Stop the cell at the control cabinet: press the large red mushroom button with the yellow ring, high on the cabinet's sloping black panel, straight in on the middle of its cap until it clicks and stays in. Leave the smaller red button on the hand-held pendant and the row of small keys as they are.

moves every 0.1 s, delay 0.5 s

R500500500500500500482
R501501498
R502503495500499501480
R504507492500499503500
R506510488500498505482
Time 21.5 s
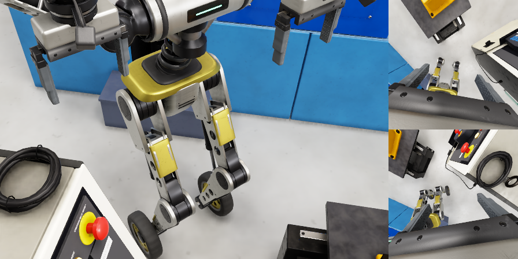C547 R460611379500600500418500443110e408583422 L551616410500600500418500443110e587593464

R508514483500497507500
R510518479501497508482
R512520476501497509500
R513520475500496510481
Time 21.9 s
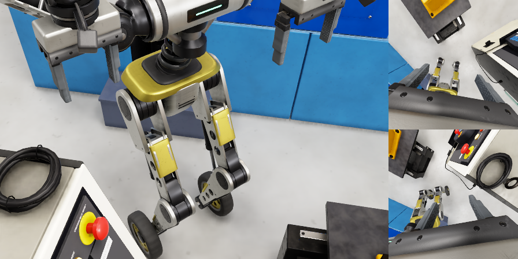C547 R461613377498600500418499443073e409582421 L551616410500600500418500443110e587593464

R512520475500495511500
R511521475500495511482
R511522474500494512500e533503477
R511523473500494513500e532510473
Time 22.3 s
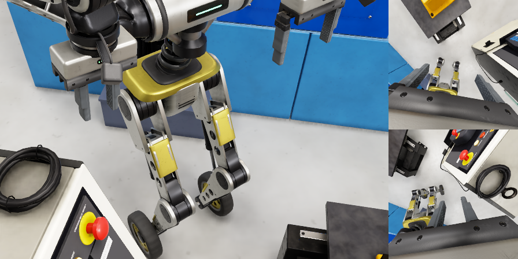C547 R466621367484599501422488438023e419578414 L551616410500600500418500443110e587593464

R510523473500494514500e530516472
R507523475501494514500e528518475
R505523478501495513500e526518478
R504521481500495513500e525517482
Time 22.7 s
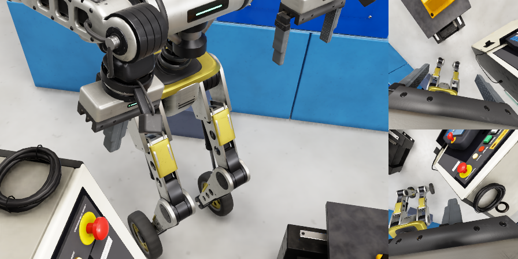C547 R470629358469595500429477433000e433577405 L551616410500600500418500443110e587593464

R503520484500494513500e523517484
R502518487500494513500e519518486
R500517489500495512500e514520486
R499516491500495512500e510521487
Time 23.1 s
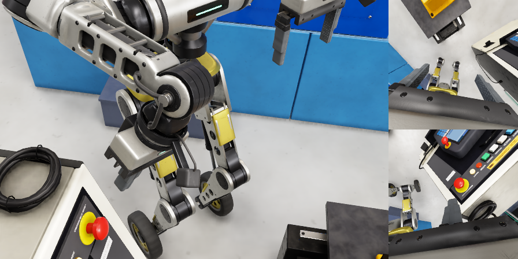C547 R473639347450587498441465427000e446585394 L551616410500600500418500443110e587593464

R498514493500495511500e508519489
R497512494501496509500e506515492
R496509496501497508500e504513494
R497507497500497506500e503509496
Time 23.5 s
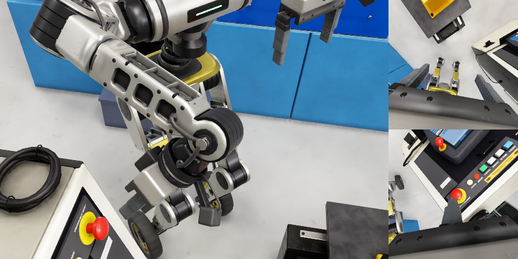C547 R474647341435576494455455423000e454593388 L551616410500600500418500443110e587593464

R498506498500498505500e502507497
R499504499500499503500e502505498
R500502500500499502500e501503499
hold
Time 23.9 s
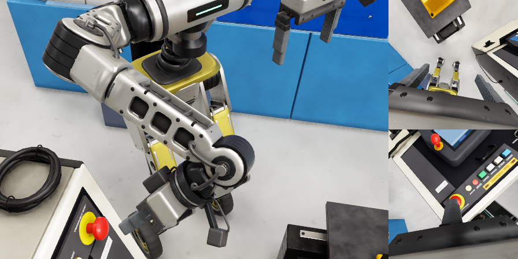C547 R473652338425566491467451420000e457600384 L551616410500600500418500443110e587593464

hold
hold
R497500501500501501500
R495499502501502502500
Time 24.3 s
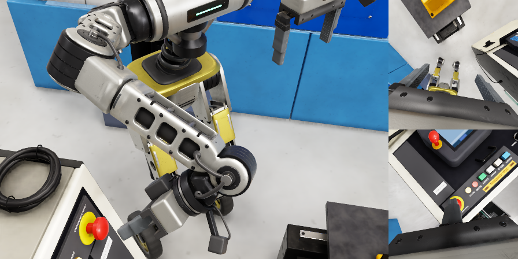C547 R472654338422561489471449419000e458602383 L551616410500600500418500443110e587593464

R492500502501502503500
R491501502501502503500
R491502502501502503500e500498501
R492503502501502503500e501498501
R494502501501501502500
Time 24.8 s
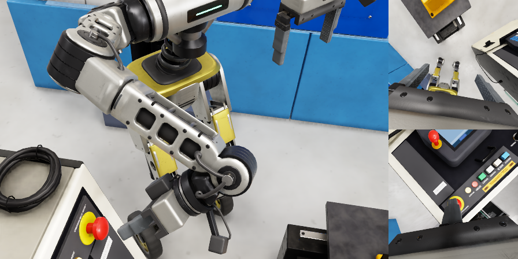C547 R471654338421560490471449419000e457602383 L551616410500600500418500443110e587593464

R496502501
R496502501
R497501501
R496501501
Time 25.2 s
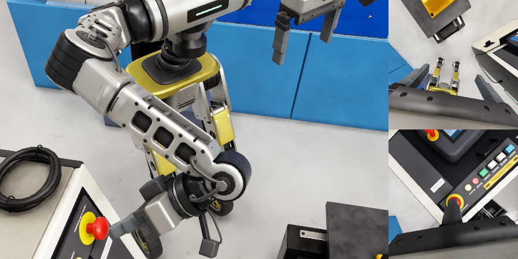C547 R468655339418557493471449419000e457602383 L551616410500600500418500443110e587593464

R494502501
R493502501
R492503501e498497501
R494502500e501494502
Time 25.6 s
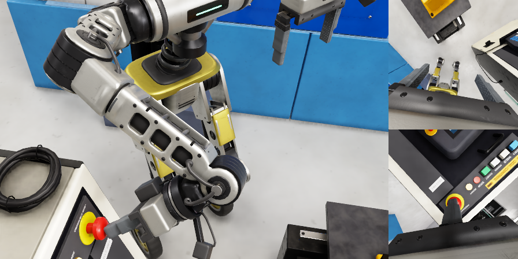C547 R467655339418556494472449419000e456602383 L551616410500600500418500443110e587593464

R494503500e500495502
R493503501
R491504501
hold
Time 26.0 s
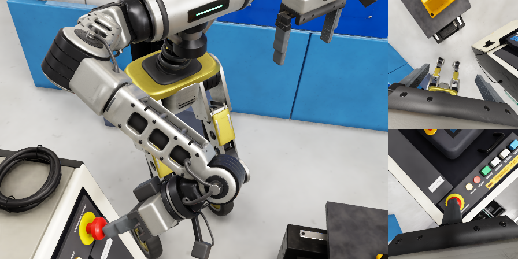C547 R465656339418556494471449419000e455601383 L551616410500600500418500443110e587593464

hold
hold
R495502501
R499500500
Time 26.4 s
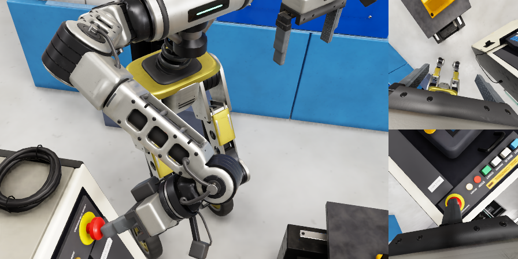C547 R465656339418556493472449419000e456599384 L552616410500600500418500443110e587593464

R504499500e503505498
R509497499e503508497
R514496497499498497500e502504499
R517494496497496493522
R519490499496494490500
